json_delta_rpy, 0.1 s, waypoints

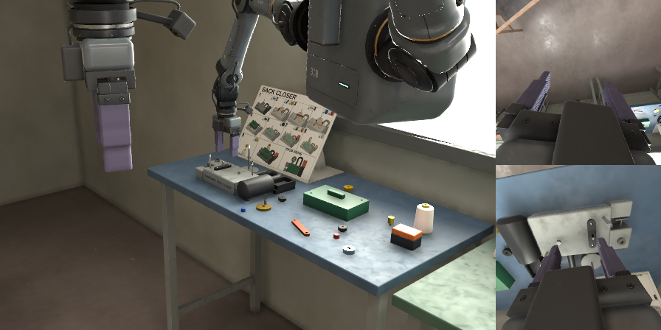R 81 -777 945, 0 -1 -100, 41 -91 1, 66. L 541 373 1353, 0 0 -100, 0 -100 0, 94. Base. Camera 587 1011 1550, -29 -90 -33, -95 31 1

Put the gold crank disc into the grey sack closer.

{"right": {"position": {"x": -19.4, "y": 75.3, "z": -8.9}, "rotation": {"roll": 0.3, "pitch": 0.0, "yaw": 7.9}}, "left": {"position": {"x": -0.4, "y": 0.5, "z": 0.3}}, "base": {"forward": 0.4, "left": -0.4, "turn_left": 0.0}}
